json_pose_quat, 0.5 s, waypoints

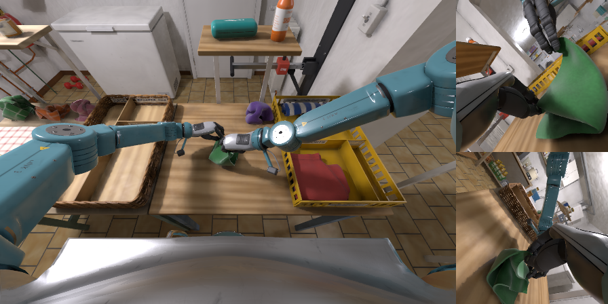R 434 -4 117, 34 22 -92, 10 96 26, 0, tips 15 43 122, 20 55 125, 4 51 123. L 542 29 54, 16 -60 -79, -21 76 -62, 0, tips 15 -37 126, 22 -52 126, 5 -46 124. Base. Head 0 57. Camera 127 0 582, 54 0 -84, 0 -100 0
{"right": {"position": [0.434, -0.004, 0.117], "rotation": [0.165, 0.073, 0.976, 0.123], "gripper": 0.000, "thumb": [0.015, 0.043, 0.122], "index": [0.020, 0.055, 0.125], "middle": [0.004, 0.051, 0.123]}, "left": {"position": [0.542, 0.029, 0.054], "rotation": [0.042, -0.126, 0.936, -0.325], "gripper": 0.000, "thumb": [0.015, -0.037, 0.126], "index": [0.022, -0.052, 0.126], "middle": [0.005, -0.046, 0.124]}, "base": [0.000, 0.000, 0.000], "head": [0.001, 1.000]}

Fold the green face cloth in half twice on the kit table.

{"right": {"position": [0.466, -0.020, 0.094], "rotation": [0.129, 0.121, 0.975, 0.132], "thumb": [0.017, 0.053, 0.118], "index": [0.020, 0.048, 0.122], "middle": [0.005, 0.050, 0.123]}, "left": {"position": [0.553, 0.042, 0.049], "rotation": [0.070, -0.220, 0.927, -0.295], "thumb": [0.016, -0.054, 0.120], "index": [0.020, -0.040, 0.121], "middle": [0.005, -0.046, 0.123]}}
